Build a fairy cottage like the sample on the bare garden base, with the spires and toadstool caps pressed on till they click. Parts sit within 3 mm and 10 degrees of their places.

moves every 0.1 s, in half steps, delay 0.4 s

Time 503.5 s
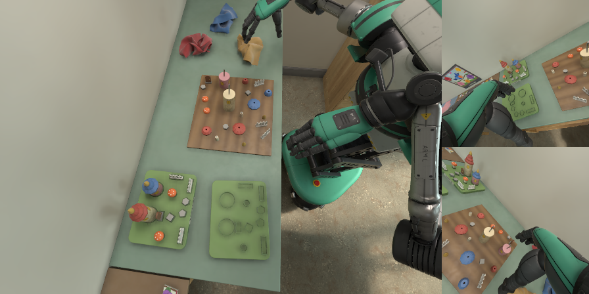C567 R532627404500600500401500485096t515488623i521606624m504606625r487607622l472604602e586633466 L554619301500600500599500515096t515512623i521394624m504394625r487393622l472396602e601620240

hold
R502490499e507486506 L503492501
R504474500e514466507 L504474500e505478502
R505460502499500503500e520448506 L504458500501500502500e511466504
R503458501e520446506 L504458500e511464506
R500472500500500500500e515456504 L500474500e509476505
R496492500e506480499 L496492500499500498500
Re502496499 L493502499
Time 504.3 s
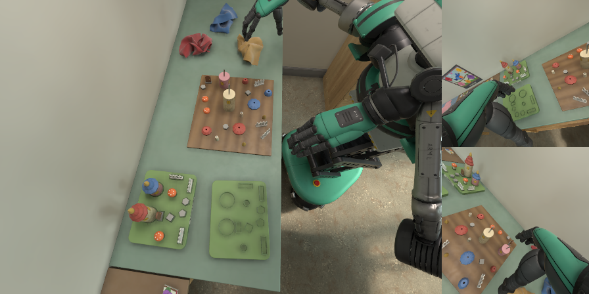C567 R532622404500600500401500484096t515488623i521606624m504606625r487607622l472604602e588627467 L554614301500600500599500515096t515512623i521394624m504394625r487393622l472396602e602616240

hold
R500498500500500500500 L500500500
hold
hold
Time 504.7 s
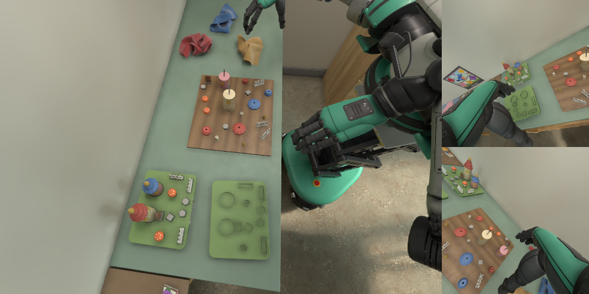C567 R532619404500600500401500484096t515488623i521606624m504606625r487607622l472604602e590621468 L554611301500600500599500515096t515512623i521394624m504394625r487393622l472396602e604613241

B504506507
B511519521
B518533536
B523543547
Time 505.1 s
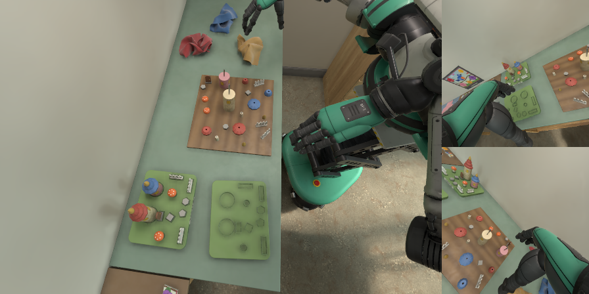C567 R532619404500600500401500484096t515488623i521606624m504606625r487607622l472604602e589621468 L554611301500600500599500515096t515512623i521394624m504394625r487393622l472396602e603613241

B526548554
B526549555
B523545550
B519536540
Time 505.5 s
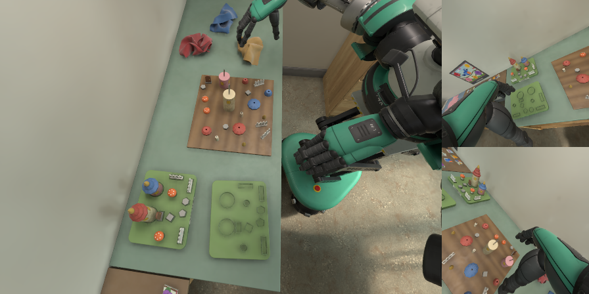C567 R523619380500600499403500475096t515488623i521606624m504606625r487607622l472604602e575621448 L555611280500600500597500524096t515512623i521394624m504394625r487393622l472396602e609613224

B513523527
hold
hold
hold
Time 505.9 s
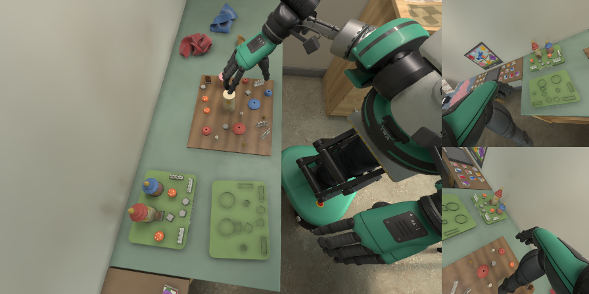C567 R515619340500600500408500462096t515488623i521606624m504606625r487607622l472604602e556621416 L560611245500600501593500538096t515512623i521394624m504394625r487393622l472396602e622613199

hold
hold
hold
hold
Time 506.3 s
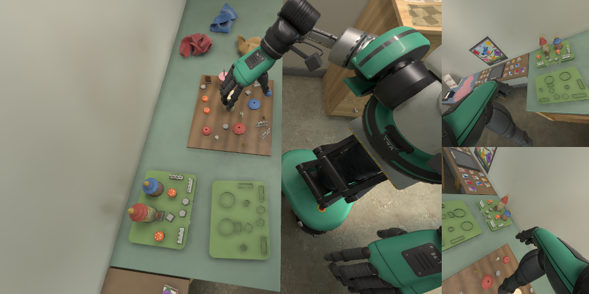C567 R514619336500600500408500460096t515488623i521606624m504606625r487607622l472604602e554621411 L562610242500600500592500540096t515512623i521394624m504394625r487393622l472396602e625613195

hold
hold
hold
hold
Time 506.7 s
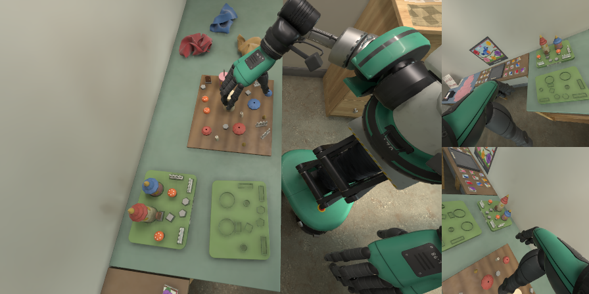C567 R514619335500600500408500460096t515488623i521606624m504606625r487607622l472604602e554621411 L562611241500600500592500540096t515512623i521394624m504394625r487393622l472396602e625613195

Rm500497500
Ri498500500m500480498r500487501l500497502
Ri496500500m500453483r500460494l502476507
Ri495500500m502445459r502440468l506444494
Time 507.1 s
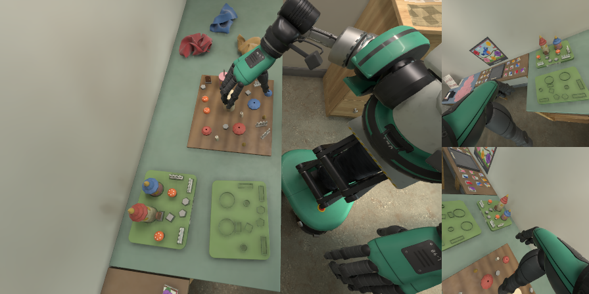C567 R514619335500600500408500460096t515488623i521606624m504606625r487607622l472604602e554621411 L562611241500600500592500540096t515512623i521394624m504394625r487393622l472396602e625613195

Rm503463455r503451451l507440465
Ri498500500m502487469r503478455l504465454
Rr501496477l501493468
hold
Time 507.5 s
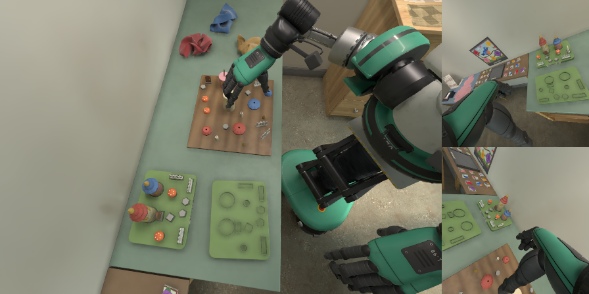C567 R514619335500600500408500460079t515488623i517606624m504557606r487562612l474573609e554621411 L562611241500600500592500540096t515512623i521394624m504394625r487393622l472396602e625613195

Rt500501500i500499500r500500497l501501495
R495498502501502502500t500506502i500493502
R486496508501504506500t500511501i500488501
R471496519499508513500t500514500i500485497
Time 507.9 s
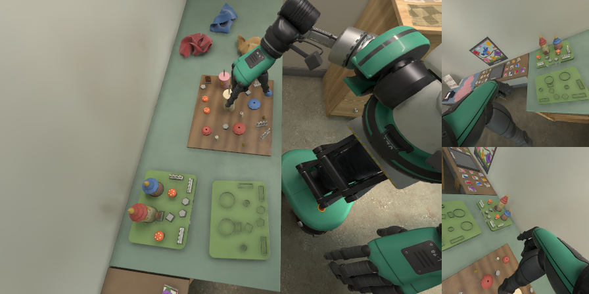C567 R514619335500600500408500460072t515488623i515605624m506544575r490540568l478539563e554621411 L562611241500600500592500540096t515512623i521394624m504394625r487393622l472396602e625613195

R456500530500512520500t500511498i500489494
R445506544499514527500t500509493i500489487
R441512554498518531500t500511486i501489486
R446520565497518534500t500510485i501490490
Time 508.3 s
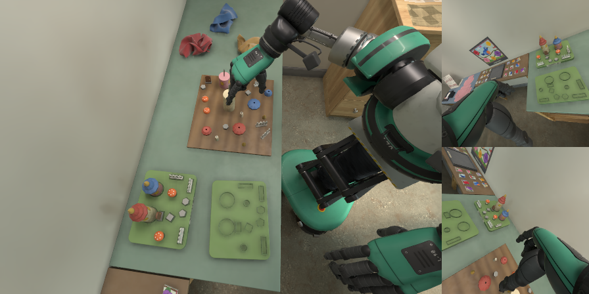C567 R511618337495600500407496463054t515499625i515591625m506544575r490540566l479539560e555621413 L562611241500600500592500540096t515512623i521394624m504394625r487393622l472396602e625613195

R453526573496518537500t501510489i501492495
R470536581496514535500t500504495i500498499
R490546587496510530500t500503499i500498500e642402551
R513554590499504522500t500501500i500499500
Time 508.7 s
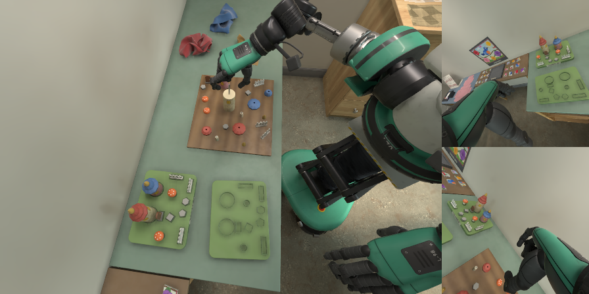C567 R498621348475597501406476474032t516514611i516576609m506544575r490540566l479539560e566618423 L562611241500600500592500540096t515512623i521394624m504394625r487393622l472396602e625613195

R534560588t500505499i501494498m500500498r500501499l500500499
R550564581503494501500t500502500i500499500m500500499r500501500
R558568573503488492500t500503499i500497499
R563572564506484484500t501509498i501493498m500500498r500500498l500500498
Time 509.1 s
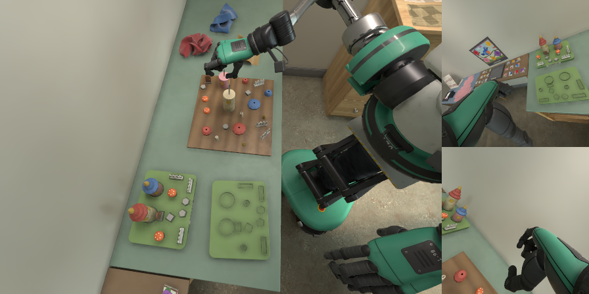C567 R494630365455589502412456481024t516519607i517572608m506544575r490540566l479539560e594601434 L562611241500600500592500540096t515512623i521394624m504394625r487393622l472396602e625613195

R563572560507480477500t501500500i500502500m500500501r500500501l500500501
R557568551507478475500l500500501
R549564542507480475500
R540564537505480476500
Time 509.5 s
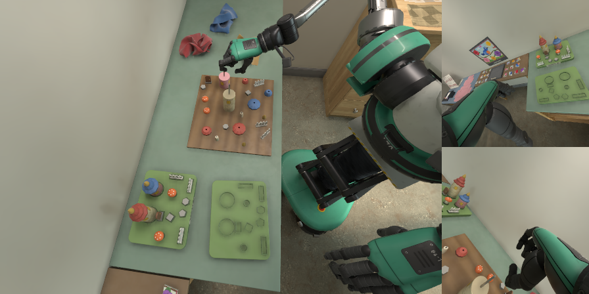C567 R506644381458591501412460474016t516525606i517567606m506544573r490541565l479539559e616590432 L562611241500600500592500540096t515512623i521394624m504394625r487393622l472396602e625613195

R537570534503478472500e409400417
R535582530504476470500e395440439
R532596528502476469500
R525600526501480473500
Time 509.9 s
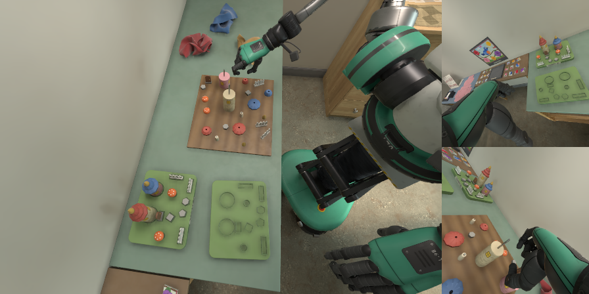C567 R517659391474597501412477459021t517522606i517571607m506544574r490540566l479539560e616568419 L562611241500600500592500540096t515512623i521394624m504394625r487393622l472396602e624613195

R517590519500486480500
R508572509500492489500
R503550503500496496500
R501532502
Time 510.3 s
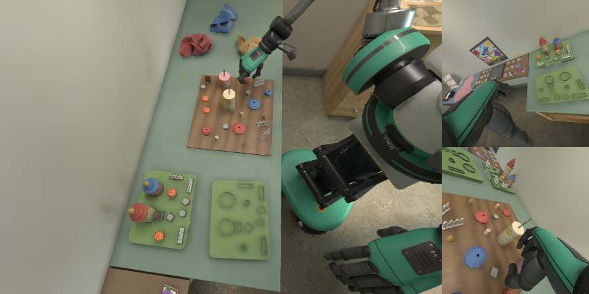C567 R524678397495600500417496445021t517522606i517571607m506544574r490540566l479539560e594563412 L562611241500600500592500540096t515512623i521394624m504394625r487393622l472396602e625613195

R500514500502500499500
hold
hold
hold
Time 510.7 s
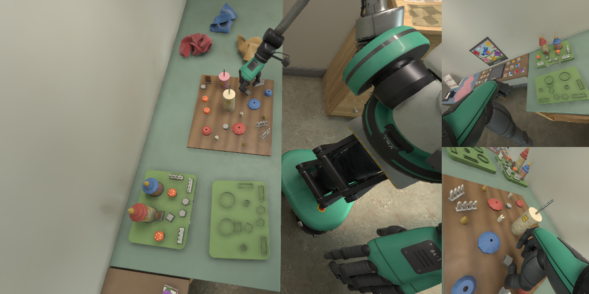C567 R526689398500600500419500441021t517522606i517571607m506544574r490540566l479539560e587571417 L562611241500600500592500540096t515512623i521394624m504394625r487393622l472396602e625613195

hold
R499508503
R497518503500498500500
R497528503
R498534501
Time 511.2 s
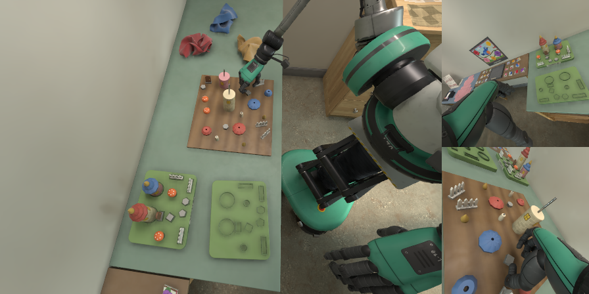C567 R526690398500600500419500441021t517522606i517571607m506544574r490540566l479539560e587571417 L562611241500600500592500540096t515512623i521394624m504394625r487393622l472396602e625613195

R500532500
R502524499t500503500i500498500
R501514502t500505500i500496501
Ri500496501
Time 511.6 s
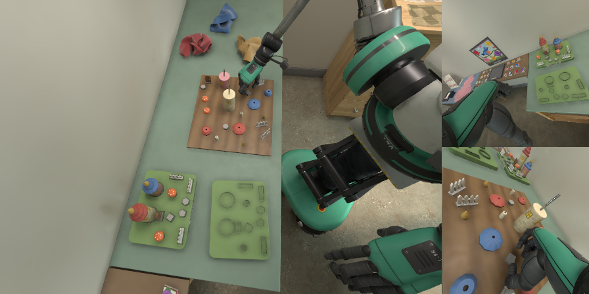C567 R525694399500600500419500441021t517522606i517571607m506544574r490540566l479539560e586576420 L562611241500600500592500540096t515512623i521394624m504394625r487393622l472396602e625613195

Ri500495500
R500500500t500502500i501495500
Ri500495500
Rt501502500i501495500
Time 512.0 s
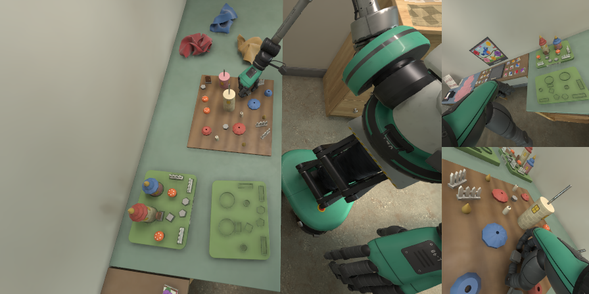C567 R525699399500600500419500441016t517526606i517569608m506544574r490540566l479539560e585579422 L562611241500600500592500540096t515512623i521394624m504394625r487393622l472396602e625613195

Rt501503500i501495500
Rt500501500i500499500
Rt500501499i500498498m500500499r500500499
Rt500504498i501496497m500500497r500500497l500500498
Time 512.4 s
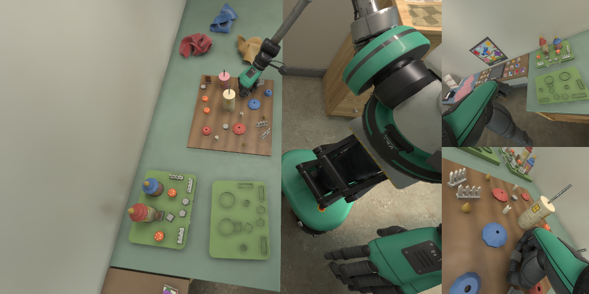C567 R525699399500600500419500441011t517528606i518563608m506544574r490540566l479539560e585580423 L562611241500600500592500540096t515512623i521394624m504394625r487393622l472396602e625613195

Rt500505498i501494497l501500497
Rm500500497r500500497e510506507
Rt500505498i501493497m500500497r500500497l501501497e517512514
Rm500500497e520514515
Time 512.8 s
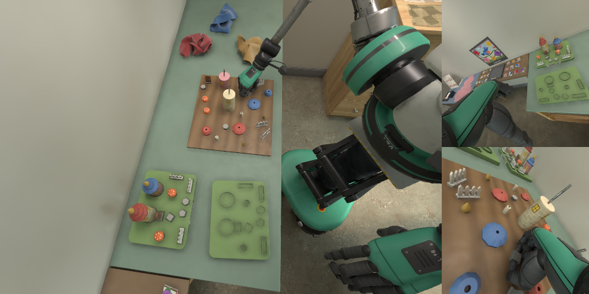C567 R525699399500600500419500441009t518529606i518561608m506544574r490541566l479539559e586579423 L562611241500600500592500540096t515512623i521394624m504394625r487393622l472396602e625613195

Rm500500497r500500497l500500498e517512514
Rm500500497l500500498
Rm500500497r499500497l500500498e516512511
hold
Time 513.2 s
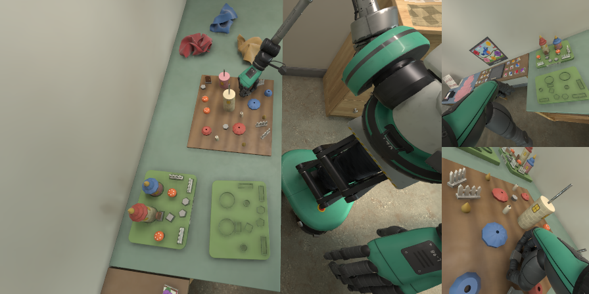C567 R525699399500600500420500441008t518531606i518562608m506544570r491540562l479540556e588581425 L562611241500600500592500540096t515512623i521394624m504394625r487393622l472396602e625613195

Rm500500497r500501498l500501498
hold
hold
Rm500501499r499501499l500501499
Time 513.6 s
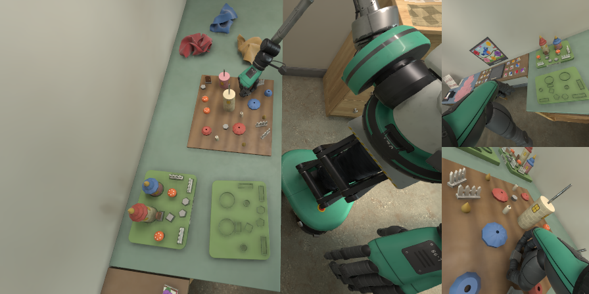C567 R525699399500600500419500441008t518531606i518562608m506544566r490540559l479540553e591584427 L562611241500600500592500540096t515512623i521394624m504394625r487393622l472396602e624613195

Re494496496
Re488490492
Rr500501499e484488488
Re481486486
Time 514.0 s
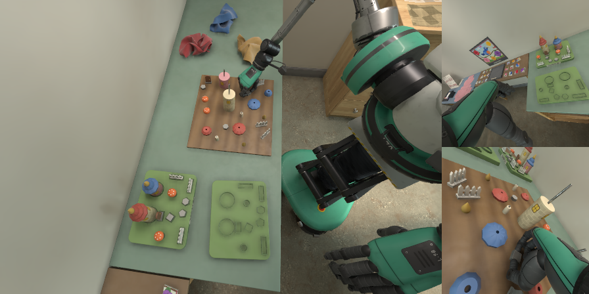C567 R525699399500600500419500441008t518531606i518562608m506544563r490541557l478541551e591584427 L562611241500600500592500540096t515512623i521394624m504394625r487393622l472396602e624613195

Re480486485
Re478486484
Re475484478
Re472482475
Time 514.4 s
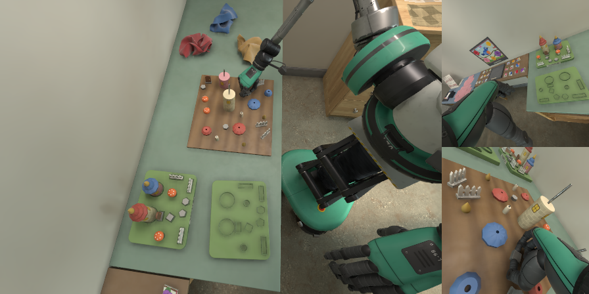C567 R525699399500600500419500441008t518531606i518562608m506545563r490542556l478542551e588581425 L562611241500600500592500540096t515512623i521394624m504394625r487393622l472396602e624613195

Re467482471
Re463480466
Re456482460
R500496500e461482460
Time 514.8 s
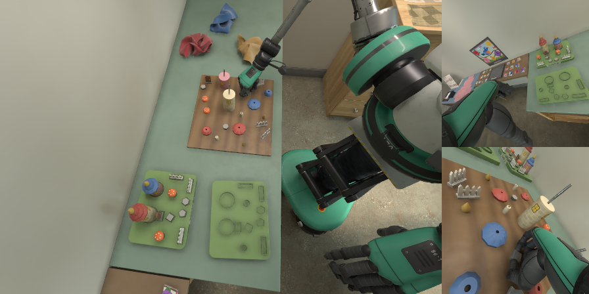C567 R525699399500600500419500441008t518531606i518562608m506545563r490543556l478542551e583578420 L562611241500600500592500540096t515512623i521394624m504394625r487393622l472396602e624613195

R499486498e484482474
R502476490500498500500
R508464479500496500500
R513458459500492500500
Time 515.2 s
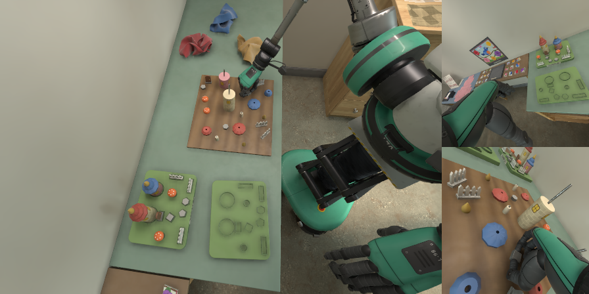C567 R525699399500600500419500441008t518531606i518562608m506545563r490543556l478542551e575574412 L562611241500600500592500540096t515512623i521394624m504394625r487393622l472396602e625613195

R517458434500486500500
R519464413500484500500
R520468400500482500500
R518474392499482498500
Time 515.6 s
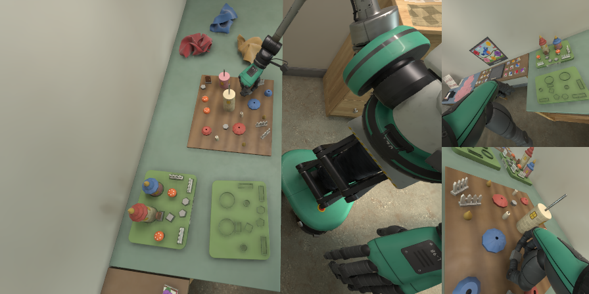C567 R526692394500600500421500438008t518531606i518562608m506545563r490543556l478542551e577568408 L562611241500600500592500540096t515512623i521394624m504394625r487393622l472396602e625613195

R516480391499482498500e510500507
R513486394498486501500e514530542
R511488406497488499500e529580596
R511490415499488498500e521606604
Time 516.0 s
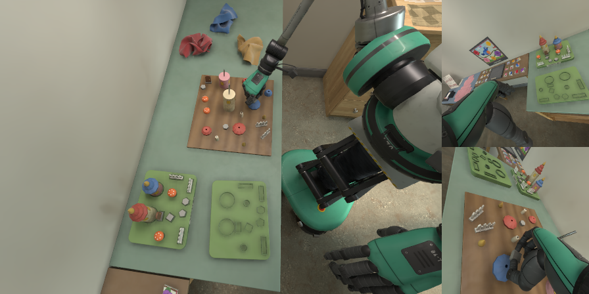C567 R530685374500600501430501429008t518531606i518562608m506545563r490543556l478542551e581563405 L562611241500600500592500540096t515512623i521394624m504394625r487393622l472396602e625613195

R507490412500488500500
R502494399501488502500
R500494400500490500500e450630535
R500494419498492501500e461636526
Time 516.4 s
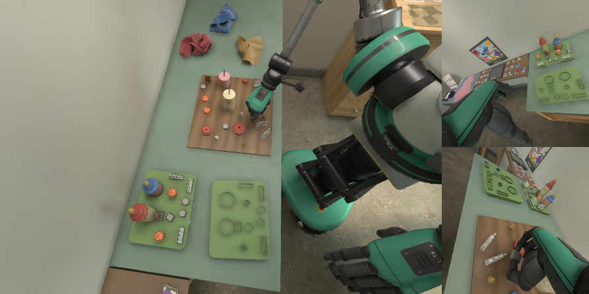C567 R533683354501600500437501422008t518531606i518562608m506545563r490543556l478542551e585576420 L562611241500600500592500540096t515512623i521394624m504394625r487393622l472396602e624613195

R499494437e472656516
R498496446498496501500e485684500
R496496436500496500500e479700468
R495498419500494500500e465678430
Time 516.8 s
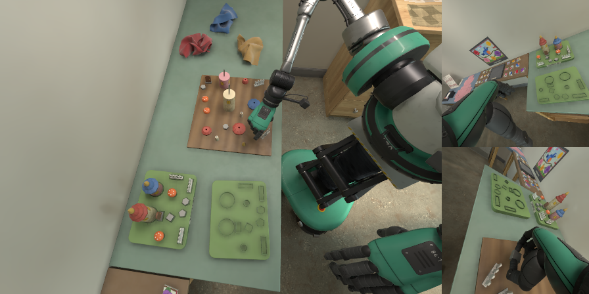C567 R533682334501600501443501418008t518531607i518562608m506545563r490543556l478542551e576602427 L562611241500600500592500540096t515512623i521394624m504394625r487393622l472396602e624613195

R496500397501490502500
R492500388501490502500
R489498385500492500500
R490500387500494500500
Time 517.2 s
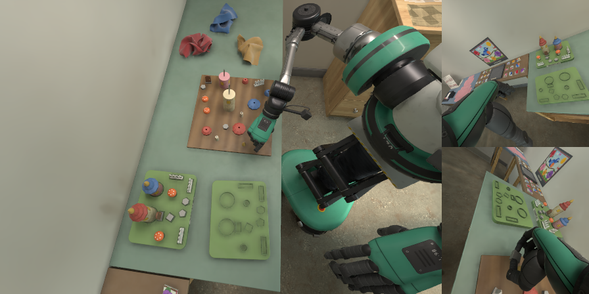C567 R532681321501600500445501416008t518531607i518562608m506545563r490543556l478542551e571640422 L562611242500600500592500540096t515512623i521394624m504394625r487393622l472396602e625613195

R488502387498494501500
R485504386498494501500e456510395
R482508388e455488402
R476510390499496503500e459476407
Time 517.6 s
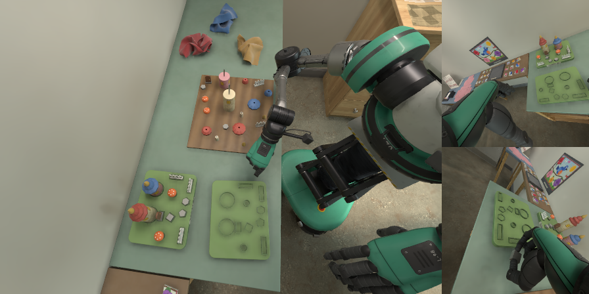C567 R530681298501600501451502413008t518531607i518562608m506545563r490543556l478542551e559658397 L562611241500600500592500540096t515512623i521394624m504394625r487393622l472396602e624613195

R472514392e467474410
R470518395498498501500e473472414
R470526406e483476420
R473530422e487474436
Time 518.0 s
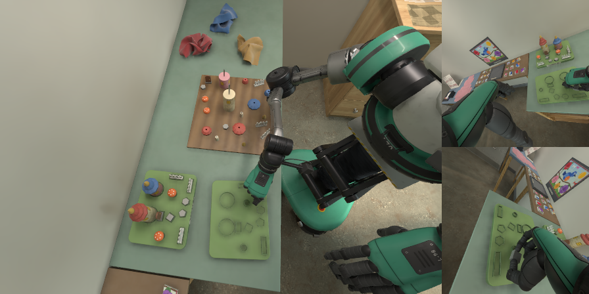C567 R526682274501600502454502411008t518531607i518562608m506545563r490543556l478542551e550658375 L562611241500600500592500540096t515512623i521394624m504394625r487393622l472396602e625613195

R478530444496500502500e495482454
R485524470
R492520486
hold
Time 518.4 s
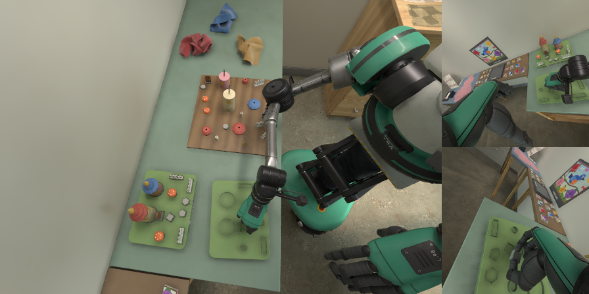C567 R520687254501600502455503411008t518531607i518562608m506545563r490543556l478542551e546652357 L562611241500600500592500540096t515512623i521394624m504394625r487393622l472396602e625613195

hold
hold
hold
R501506502
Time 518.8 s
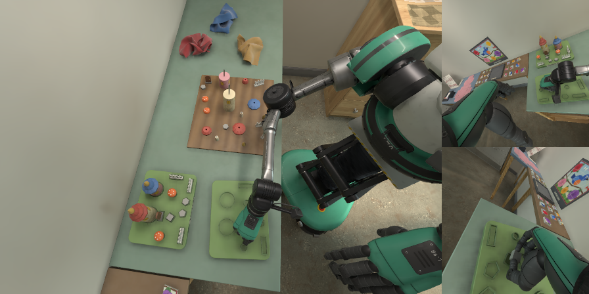C567 R518691250500600501455501411008t518531607i518562608m506545563r490543556l478542551e546651353 L562611241500600500592500540096t515512623i521394624m504394625r487393622l472396602e625613195

R502510504500498500500
R502514504
R501514502e495496504
R500512500e493490503
R498508501e495490502
